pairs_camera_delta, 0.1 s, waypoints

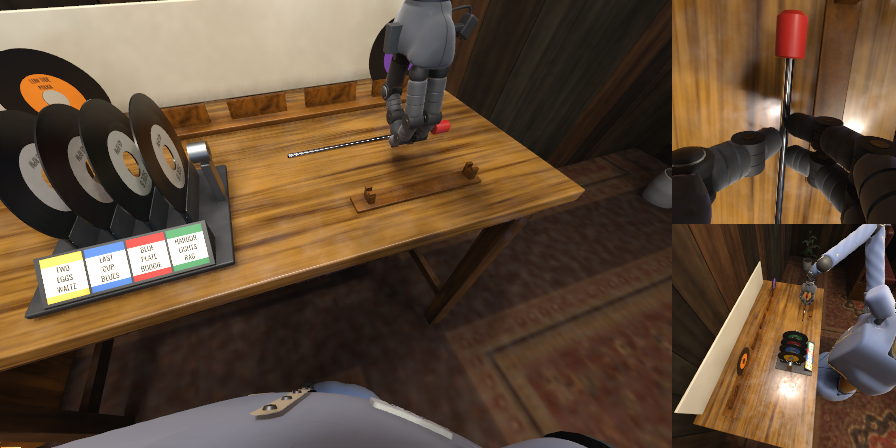R 113 -162 445, 0 64 77, 32 73 -61, 1, tips 0 -13 176, 15 11 178, -15 11 178. Base. Head 8 50. Camera 1116, 0 -64 -77

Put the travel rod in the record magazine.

position x=-43 y=-7 z=-3 rotation rx=+0.1 ry=+0.1 rz=-0.1 grip=-1 thumb thumb_x=+0 thumb_y=+23 thumb_z=-12 index index_x=+0 index_y=-21 index_z=-10 middle middle_x=+0 middle_y=-21 middle_z=-10 | base forward=+0 left=+0 turn_left=+0.0 | head pan=-0.5 tilt=-0.7
